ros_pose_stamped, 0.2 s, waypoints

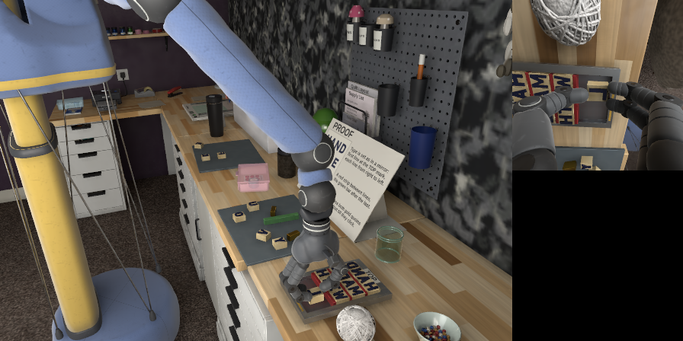R 412 -960 796, 0 0 -100, -99 15 0, 28, tips 0 -26 159, 15 25 161, -15 25 161. Base. Camera -36 -1573 1460, 41 82 -41, 89 -46 -4
pose: {position: {x: 0.4119, y: -0.9602, z: 0.7956}, orientation: {x: 0.652, y: -0.758, z: 0.001, w: 0.002}}
gripper: {position: 0.0278}
thumb: {thumb_x: 0.0000, thumb_y: -0.0257, thumb_z: 0.1590}
index: {index_x: 0.0152, index_y: 0.0246, index_z: 0.1608}
middle: {middle_x: -0.0152, middle_y: 0.0247, middle_z: 0.1605}
base: {forward: 0.0000, left: 0.0000, turn_left: 0.000}

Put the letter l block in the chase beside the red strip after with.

pose: {position: {x: 0.4119, y: -0.9607, z: 0.7866}, orientation: {x: 0.652, y: -0.758, z: 0.001, w: 0.002}}
gripper: {position: 0.0129}
thumb: {thumb_x: 0.0000, thumb_y: -0.0172, thumb_z: 0.1548}
index: {index_x: 0.0152, index_y: 0.0172, index_z: 0.1578}
middle: {middle_x: -0.0152, middle_y: 0.0180, middle_z: 0.1580}
